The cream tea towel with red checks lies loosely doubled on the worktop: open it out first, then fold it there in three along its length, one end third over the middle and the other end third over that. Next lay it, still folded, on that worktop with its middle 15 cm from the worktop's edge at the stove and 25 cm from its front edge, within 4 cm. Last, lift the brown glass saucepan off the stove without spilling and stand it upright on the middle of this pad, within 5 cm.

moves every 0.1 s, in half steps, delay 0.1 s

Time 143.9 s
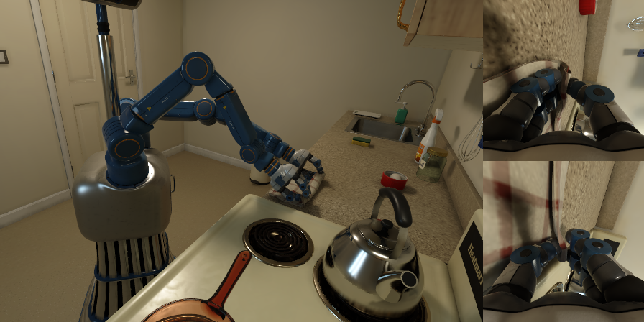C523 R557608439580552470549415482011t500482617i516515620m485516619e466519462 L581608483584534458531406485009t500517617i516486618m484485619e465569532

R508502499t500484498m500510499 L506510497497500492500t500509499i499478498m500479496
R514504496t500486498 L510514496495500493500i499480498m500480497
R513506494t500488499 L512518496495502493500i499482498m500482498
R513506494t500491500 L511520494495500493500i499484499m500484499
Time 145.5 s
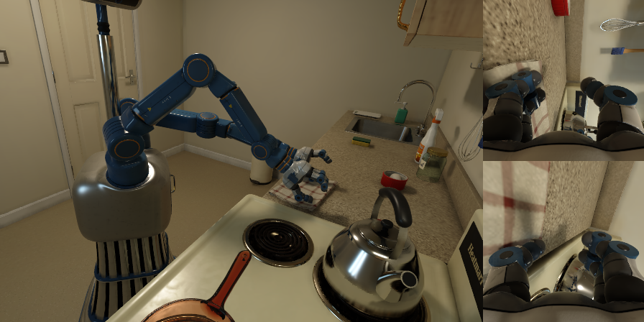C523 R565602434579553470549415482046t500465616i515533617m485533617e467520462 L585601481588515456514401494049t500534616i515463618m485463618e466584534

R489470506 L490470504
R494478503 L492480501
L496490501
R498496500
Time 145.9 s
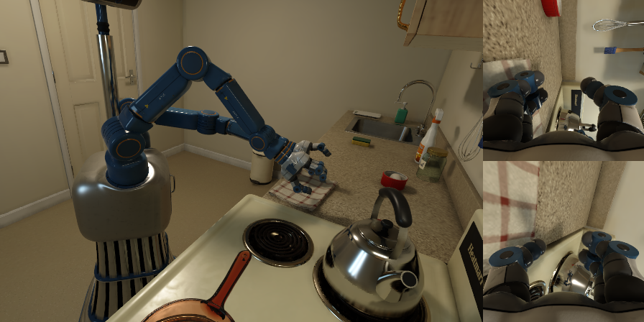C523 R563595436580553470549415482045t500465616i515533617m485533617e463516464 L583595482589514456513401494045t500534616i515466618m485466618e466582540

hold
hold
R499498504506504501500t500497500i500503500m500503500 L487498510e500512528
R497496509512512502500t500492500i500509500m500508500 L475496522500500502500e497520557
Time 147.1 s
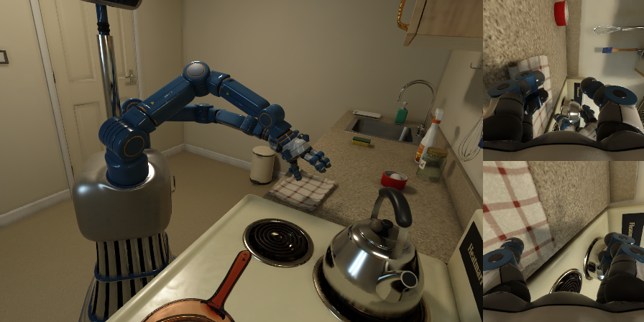C523 R560589445561572466535437431111t500432616i515566618m485566618e461532499 L558590504587522455520402490045t500534616i515466617m485466617e455581581

R491490532538542508500t500498500 L422492571506506511500
R495498531536544509500 L422492571506508511500
R498508529534546509500 L422494571506510511500
R501514530532546511500 L422496573508512513500
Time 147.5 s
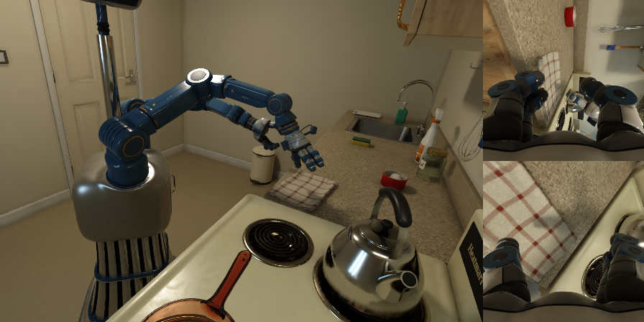C523 R559587452546584471511462408115t500428615i515571617m485571617e463537501 L541588520583530452526405484045t500534616i515466617m485466617e440568599

R503522532530546511500 L426496570508512513500
R507526531526544512500 L429498566508512513500
R507528529524542512500 L429498566508512511500
R506528527524542510500 L430492570506510511500
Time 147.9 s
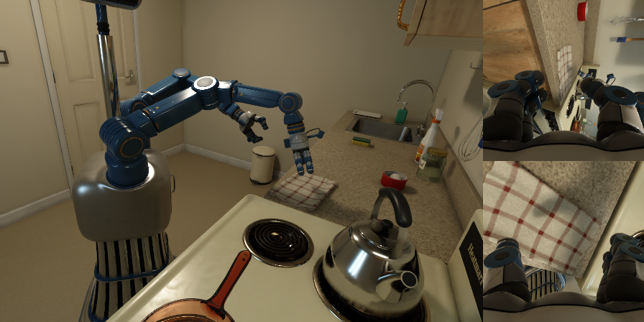C523 R560591460529593478480483404115t500428615i515571617m485571617e470543496 L524587535575540447532408476045t500534616i515466617m485466617e422542604

R506524525522536509500 L437490562506510511500
R505520521517530507500 L447490553505508509500
R504514516513522506500 L461496538503506506500
R502508510509514505500 L474498526503504504500
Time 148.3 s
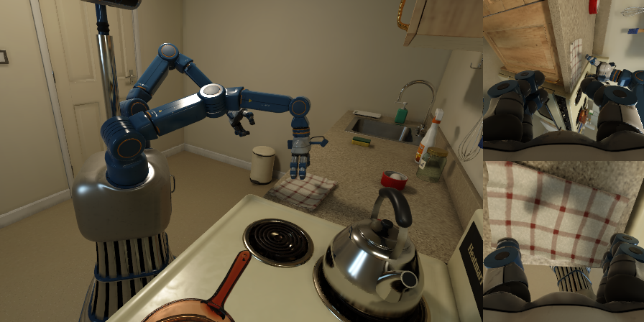C523 R561597465517598486454495411115t500428616i515571617m485571617e476548489 L510586548568548445537412469045t500534616i515466617m485466617e410518592

R501502504506508501500 L486498514
R500500500502502500500 L495498505500502502500
L500498502
hold
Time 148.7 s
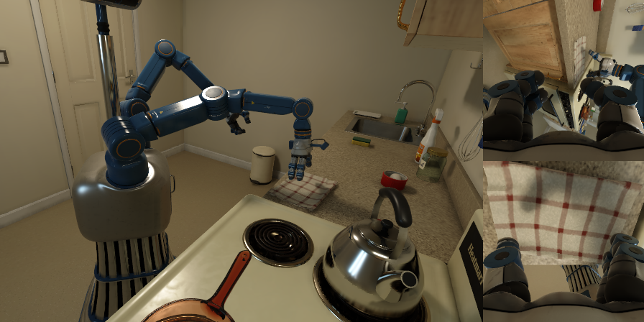C523 R561598466514598490448498415115t500428616i515571617m485571617e478549487 L507586551566550444538413468045t500534616i515466617m485466617e407516590

R498500500
R494512503e498508512
R493528505e495514521
R495540505e495514519
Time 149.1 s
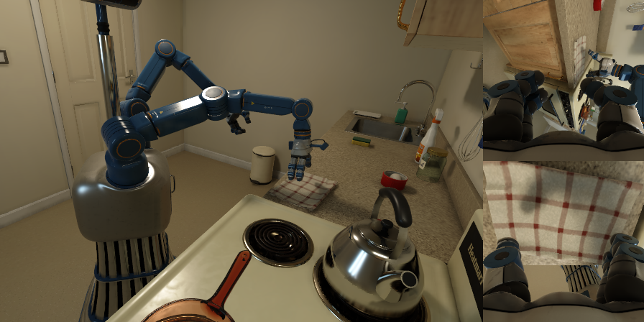C523 R561599467514598489448498415115t500428616i515571617m485571617e478550488 L507586552566550443538413468045t500534616i515466617m485466617e407516590

R496544503e498516514
R502540498e503522506
R507534495
R507526495
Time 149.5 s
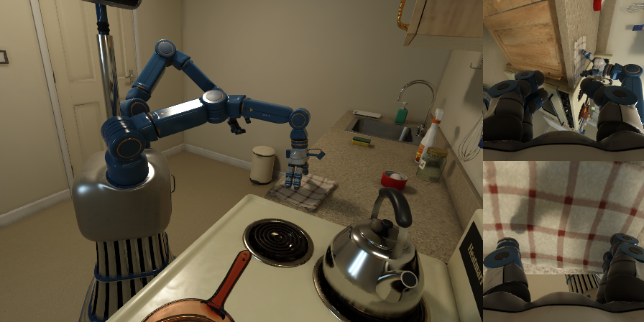C523 R560609467514598489448498415115t500428616i515571617m485571617e478554491 L507586552566550443538413468045t500534616i515466617m485466617e407516590

R502518498
R500508500
R498502500
hold
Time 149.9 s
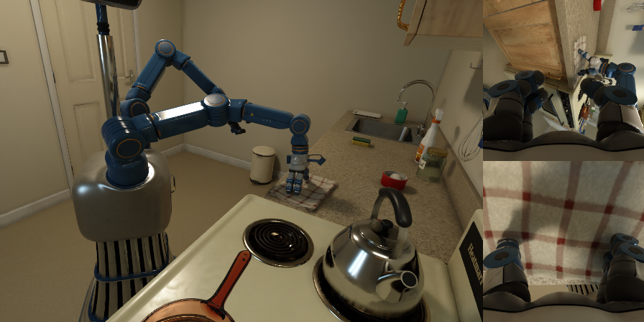C523 R561613467514598489448498415115t500428615i515571617m485571617e479556491 L507586552566550443538413468045t500534616i515466617m485466617e407516590

hold
R509502495502498500500
R522502486502496500500
R533504481500494500500
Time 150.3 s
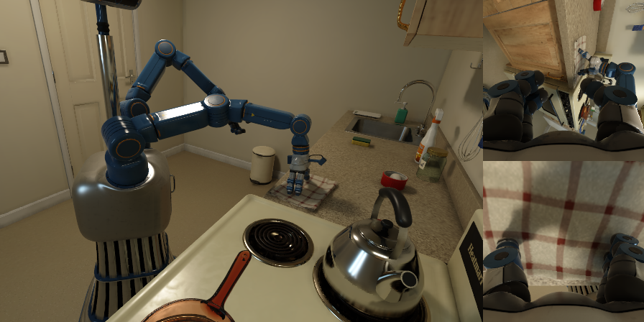C523 R563613466514598490449499414115t500428615i515571617m485571617e479556489 L507586552566550443538413468045t500534616i515466617m485466617e407516590

R539502476500492498500m500499501
R539502476497490494500
R539502476494490489500t500501500m500498501
R541502475491492483500
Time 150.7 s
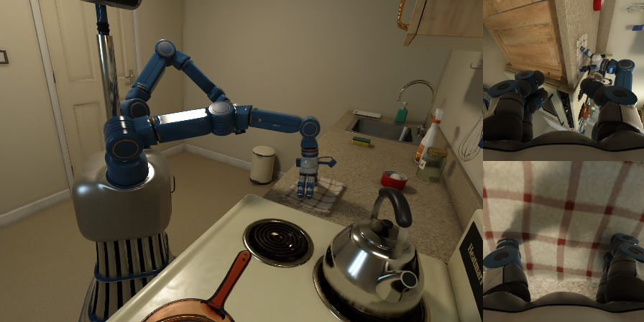C523 R570613462516598489453498412115t500428615i515571617m484572617e484560478 L507586552566550443538413468045t500534616i515466617m485466617e407516590

R540502473488494478500t500501500
R540502473488496476500
R541502475488496476500
R543502475486498476500m500497501
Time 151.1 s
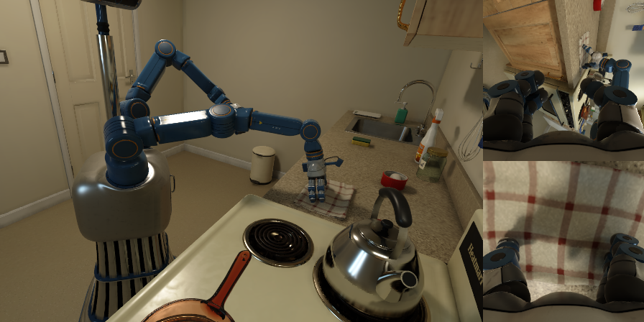C523 R579612456533593482457497410115t500429615i515570617m485572617e485562477 L507586552566550443538413468045t500534616i515466617m485466617e407516590

R543502475486498474500
R541502475488498476500m500496502
R535502478490498477500
R529502481491498481500t500502501
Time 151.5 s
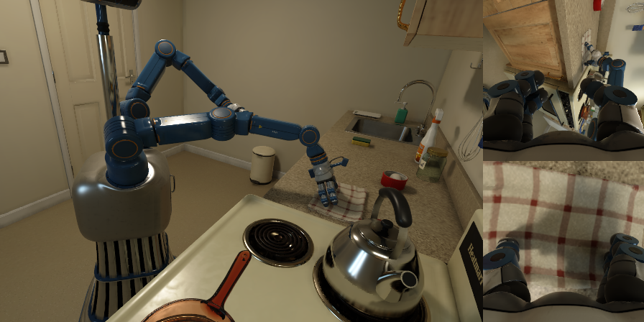C523 R588612451548583473458495409115t500429615i515570617m485571617e485565478 L507586552566550443538413468045t500534616i515466617m485466617e407516590

R520502487494500485500
R513502492496500490500
hold
Rt500502500m498496501
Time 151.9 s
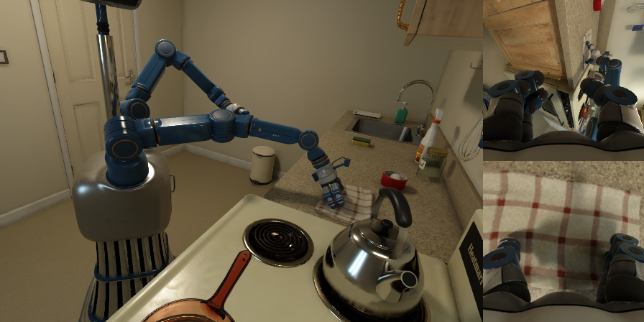C523 R592612449555578470458494409115t500430616i515570617m486571617e485567479 L507586552566550443538413468045t500534616i515466617m485466617e407516590

Rt500503501
R500500498i500496500m498496500
R500486498t500507500i500491500m499492500
R500470498t500511500i500488500m499488500
R493456495500502498500t500510499i500488500m500489500e497482507
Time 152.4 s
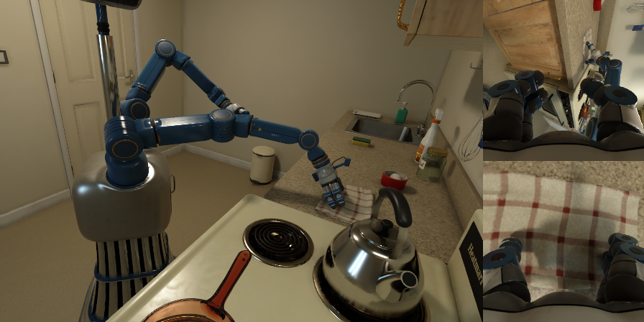C523 R592612449555578470458495409114t500432617i515568617m485569617e485567479 L507586552566550443538413468045t500534616i515466617m485466617e407516590

R482450489500504498500t500509499i500489500m500489500e489476522
R463448473499510496500t500510499i500488500m500489500
R445448456497518494500t500511500i500488500m500489500
R429448448495520493500t500511500i500489500m500489500
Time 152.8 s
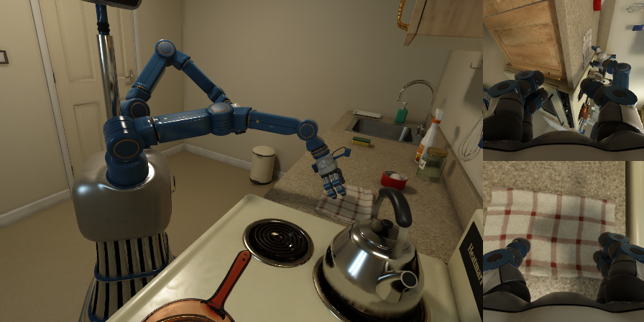C523 R588601445556576467454495411086t500445616i515553618m485554618e483560484 L507586552566550443538413468045t500534616i515466617m485466617e407516590

R423444445495522493500t500512500i500488500m500489500
R422444443495524493500t500511500i500489500m500488500
R422444441495524493500t500504499i500497499m500497499e469470533
R422444441495524493500t500511497i500491498m500491498e470474529
